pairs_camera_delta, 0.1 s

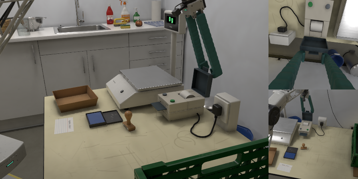R 332 -91 1095, 38 81 45, -32 -34 88, 70. Camera 521, -3 -93 -37

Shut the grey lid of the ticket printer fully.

position x=-36 y=+3 z=-12 rotation rx=+0.1 ry=+0.1 rz=-0.3
